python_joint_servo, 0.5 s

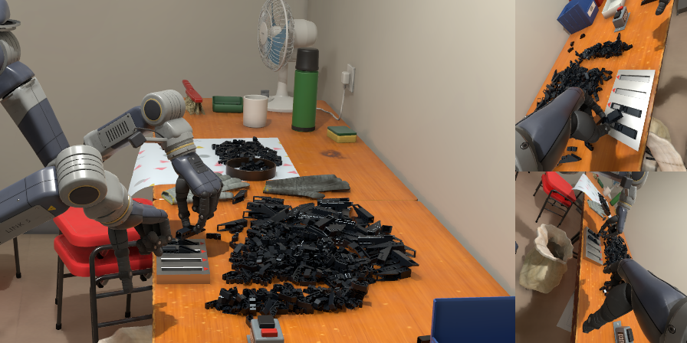R joints 88 40 -60 105 81 -94 -68, 405 -320 843, 26 3 -97, 41 90 14, 72, tips 15 -12 123, 16 105 124, 6 43 74, -9 40 67, -21 39 59. L joints -10 37 -22 88 18 -92 -5, 497 -34 810, -7 8 -99, -74 66 11, 3, tips 15 -34 125, 16 -60 126, 6 -44 67, -10 -41 60, -22 -40 55. Torso joints 480. Base. Camera 413 -1566 1377, 13 95 -28, 99 -12 4
right.servo_j([1.541, 0.706, -1.051, 1.835, 1.419, -1.637, -1.187])
right.gripper.move(0.072)
right.move_thumb(0.015, -0.012, 0.123)
right.move_index(0.016, 0.105, 0.124)
right.move_middle(0.006, 0.043, 0.074)
right.move_ring(-0.009, 0.040, 0.067)
right.move_little(-0.021, 0.039, 0.059)
left.servo_j([-0.182, 0.653, -0.386, 1.543, 0.309, -1.604, -0.079])
left.gripper.move(0.003)
left.move_thumb(0.015, -0.034, 0.125)
left.move_index(0.016, -0.060, 0.126)
left.move_middle(0.006, -0.044, 0.067)
left.move_ring(-0.010, -0.041, 0.060)
left.move_little(-0.022, -0.040, 0.055)
torso.move(0.480)
base.move(0.000, 0.000, 0.000)

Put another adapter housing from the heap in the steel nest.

right.move_index(0.016, 0.106, 0.124)
left.servo_j([-0.258, 0.811, -0.436, 1.273, 0.635, -1.588, -0.593])
left.gripper.move(0.000)
left.move_thumb(0.016, -0.038, 0.123)
left.move_index(0.016, -0.056, 0.124)
left.move_middle(0.006, -0.044, 0.068)
left.move_little(-0.021, -0.040, 0.055)
